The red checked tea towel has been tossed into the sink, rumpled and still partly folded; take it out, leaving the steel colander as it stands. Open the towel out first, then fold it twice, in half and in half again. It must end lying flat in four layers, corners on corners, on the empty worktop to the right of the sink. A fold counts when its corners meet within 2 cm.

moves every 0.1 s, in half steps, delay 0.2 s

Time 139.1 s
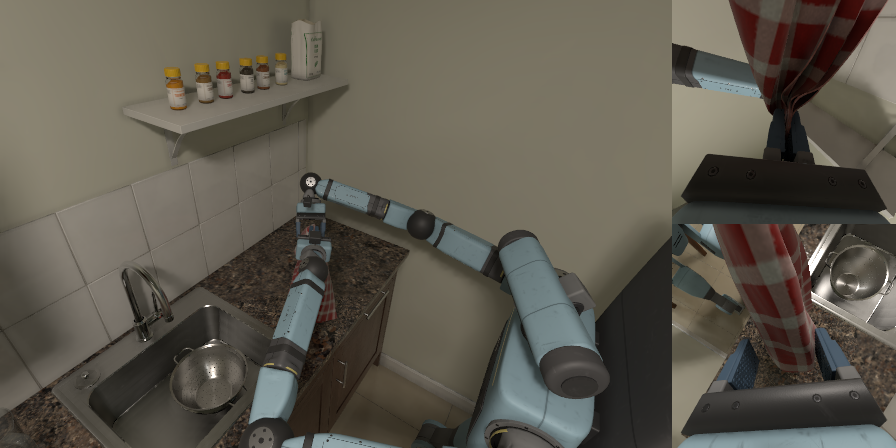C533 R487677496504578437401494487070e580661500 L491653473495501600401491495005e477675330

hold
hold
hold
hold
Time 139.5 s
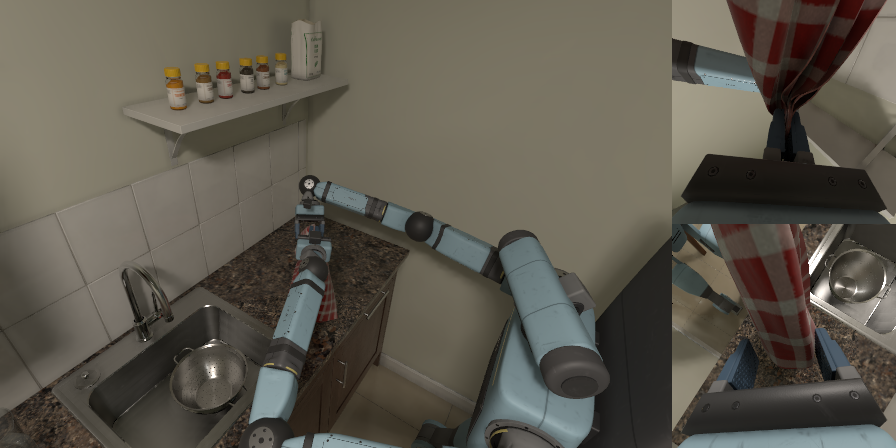C533 R487678497503577436401493486070e580662500 L491653473495500600401491495005e477675330

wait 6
R500502498502496496500
R498502498505492492500
R496504496511488489500
R498506494513486485500e462460449
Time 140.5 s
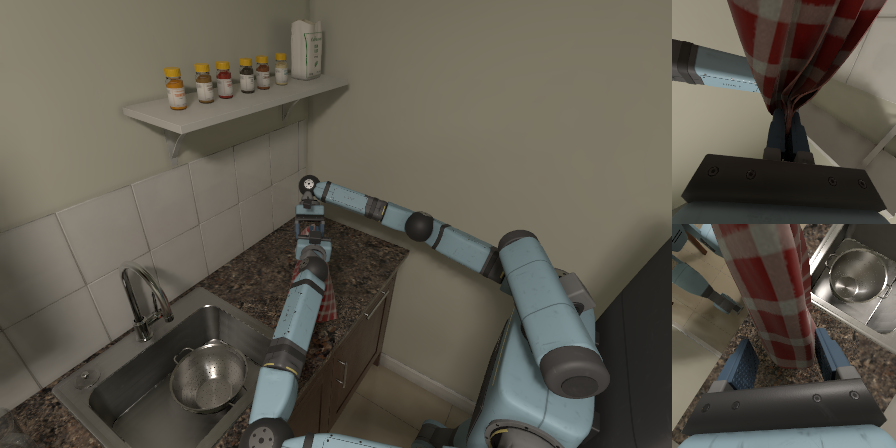C533 R487679497506577437401495484070e577660497 L491653473495501600401491495005e477675330

R499510492511488485500e464452450
R500502500507492491500e475454456
R500496506506494496500
Re486480473
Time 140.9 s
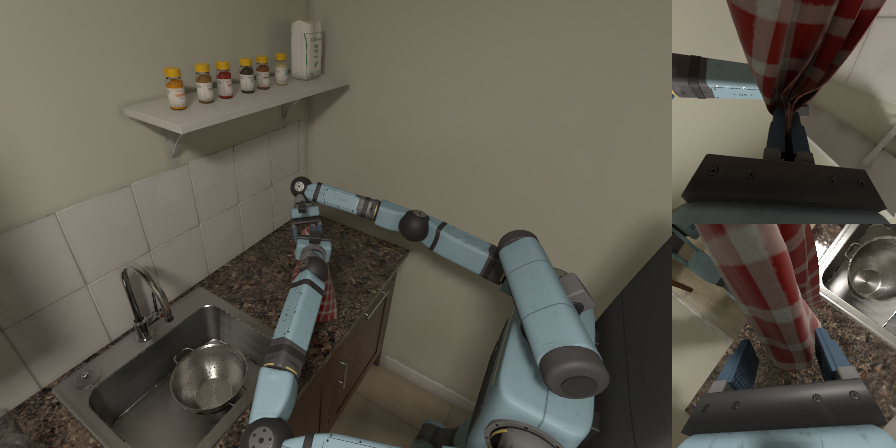C533 R486680496519581444403506475070e570652486 L491653473495500600401491495005e477675330

R498502500504498498500
Re495488484
R500502498
R502498502502500500500e500490496
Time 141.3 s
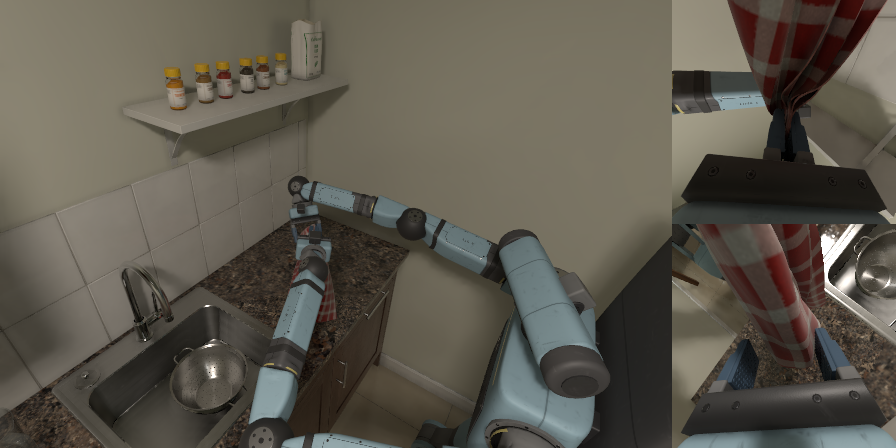C533 R486679497522582447404508473070e567649481 L491653473495500600401491495005e478675330

Re498496494
R500500500
R500500500500500500460
R500500500500500500460 Le500496500
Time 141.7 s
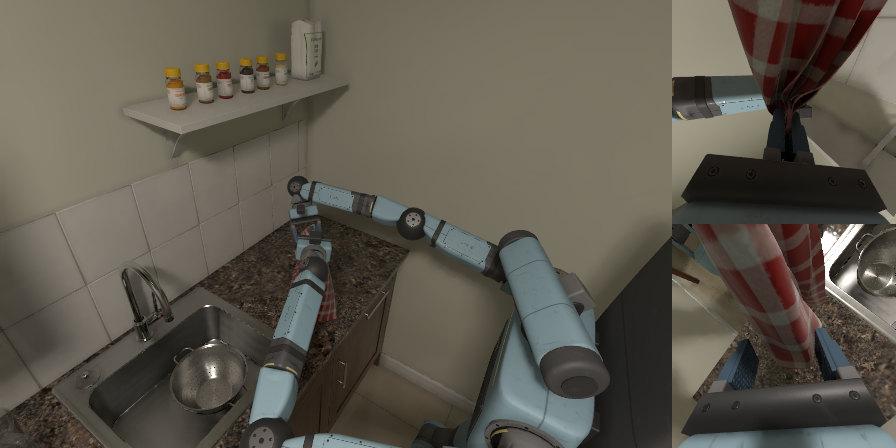C533 R486679497522582448404509473070e567647480 L491653473495500600401491495005e477675330

R500500500500500500460
hold
R500502500500500500460
R500500500500500500490
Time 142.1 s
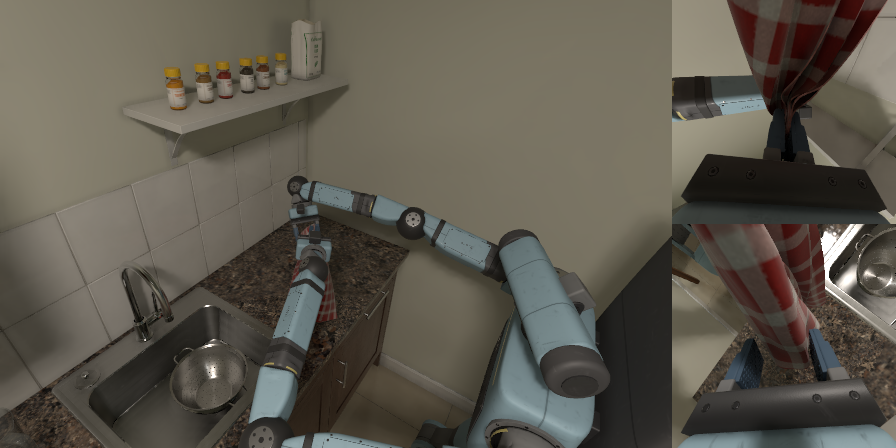C533 R486679497522582448404509473037e567647481 L491653473495501600401491495005e477674330

R500500500500500500490
R500500500500500500490
R500500500500500500490
R500500500500500500490
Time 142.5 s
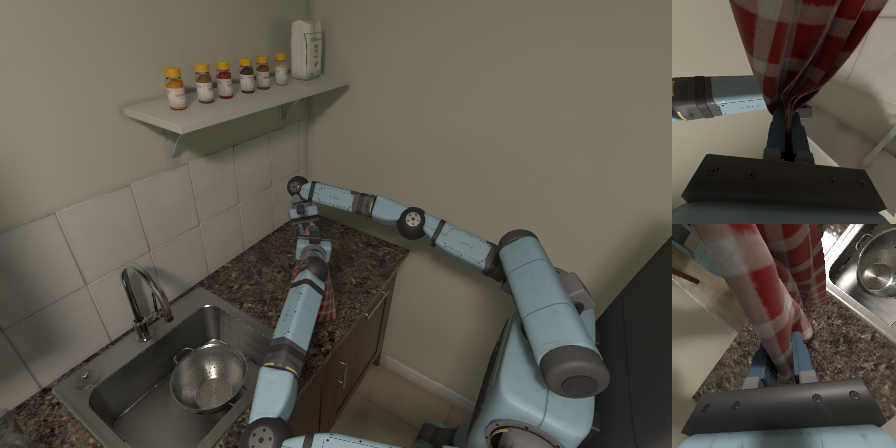C533 R486679497522582448404509473020e567647480 L491653473495501600401491495005e477674330

R500500500500500500493
R500500500500500500495
hold
hold
